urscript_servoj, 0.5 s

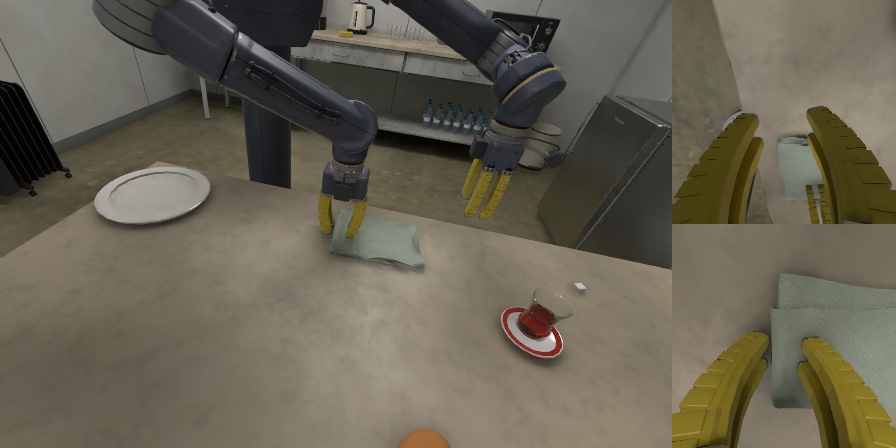R joints 77 -6 -118 82 -120 73 -84, 477 141 10, 0 0 -100, 39 92 0, 33. L joints 45 55 -52 99 104 -114 -43, 548 411 110, 0 0 -100, 90 -43 0, 49. Camera 1002 -21 453, -76 22 -62, 21 97 9
servoj([1.3508, -0.1107, -2.0649, 1.4241, -2.0986, 1.2781, -1.4662]) # right
rq_move(179) # right
servoj([0.7887, 0.9574, -0.9062, 1.7315, 1.8068, -1.9815, -0.7492]) # left
rq_move(141) # left

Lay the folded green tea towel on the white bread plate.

servoj([1.3425, -0.1114, -2.0682, 1.4170, -2.1027, 1.2722, -1.4656]) # right
rq_move(183) # right
rq_move(143) # left
